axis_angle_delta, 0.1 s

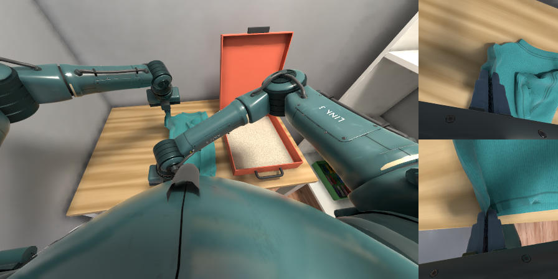R 284 106 44, 0 21 -98, 0 -98 -21, 3. L 593 110 127, 37 12 -92, 14 -99 -7, 3. Base. Camera 103 -10 533, 60 -8 -80, -13 -99 0

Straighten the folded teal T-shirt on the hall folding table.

right position: 0.0 -0.4 0.0; rotation: 1.00 0.08 -0.01 2.6; gripper: 0.0
left position: 0.1 -2.2 -0.2; rotation: 0.39 -0.19 -0.90 4.7; gripper: 0.0
base: 0.0 0.0 0.0
